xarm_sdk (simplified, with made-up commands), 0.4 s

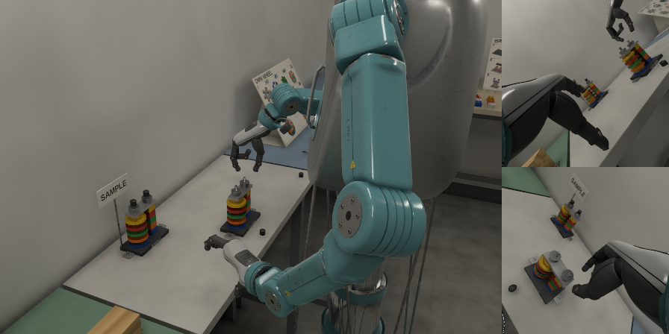R 345 -92 162, -1 1 -100, 97 26 0, 20, tips 15 23 125, 16 72 125, 6 43 74. L 274 250 82, 55 -33 -77, -66 40 -64, 96, tips 15 12 123, 21 -106 124, 4 -106 125. Base. Camera -36 970 710, 30 -85 -44, -94 -33 0
right.set_servo_cartesian([344.9, -92.4, 161.6, -179.8, -0.5, 105.0])
right.set_gripper_position(176)
right.move_thumb(14.6, 22.6, 124.5)
right.move_index(15.6, 71.7, 125.3)
right.move_middle(6.1, 43.2, 74.2)
left.set_servo_cartesian([274.0, 250.2, 82.0, -140.1, -0.1, -121.1])
left.set_gripper_position(850)
left.move_thumb(15.2, 12.0, 123.1)
left.move_index(21.2, -105.7, 124.2)
left.move_middle(4.1, -106.2, 125.3)
base.move(0.0, 0.0, 0.0)

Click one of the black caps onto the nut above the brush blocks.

right.set_servo_cartesian([322.8, -169.5, 154.9, -179.9, -0.2, 100.5])
right.move_thumb(14.8, 22.7, 124.6)
right.move_index(15.6, 70.8, 125.8)
right.move_middle(6.0, 43.4, 74.4)
left.set_servo_cartesian([273.9, 249.8, 82.1, -140.1, -0.1, -121.1])
base.move(-0.1, 0.0, 0.0)
